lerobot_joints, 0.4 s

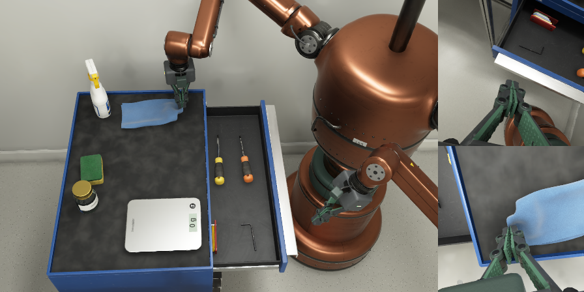R joints 26 111 -20 123 107 -78 -21, 452 -503 134, 0 0 -100, 80 -60 0, 2. L joints 62 59 -39 144 73 -94 55, 514 115 163, 35 -25 -90, -57 -82 0, 0. Torso joints 300. Camera 1183 295 1369, -45 -38 -81, -67 74 2
{"right_j1.pos": 25.9, "right_j2.pos": 110.8, "right_j3.pos": -20.3, "right_j4.pos": 122.6, "right_j5.pos": 106.8, "right_j6.pos": -78.0, "right_j7.pos": -21.5, "right_grip.pos": 1, "left_j1.pos": 62.3, "left_j2.pos": 59.4, "left_j3.pos": -38.8, "left_j4.pos": 143.8, "left_j5.pos": 72.6, "left_j6.pos": -93.9, "left_j7.pos": 54.5, "left_grip.pos": 0, "t1.pos": 300.2}

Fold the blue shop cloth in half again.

{"right_j1.pos": 25.8, "right_j2.pos": 111.2, "right_j3.pos": -20.4, "right_j4.pos": 123.5, "right_j5.pos": 106.0, "right_j6.pos": -77.6, "right_j7.pos": -22.9, "right_grip.pos": 0, "left_j1.pos": 62.3, "left_j2.pos": 59.4, "left_j3.pos": -38.8, "left_j4.pos": 143.9, "left_j5.pos": 72.6, "left_j6.pos": -93.9, "left_j7.pos": 54.5, "left_grip.pos": 0, "t1.pos": 300.2}
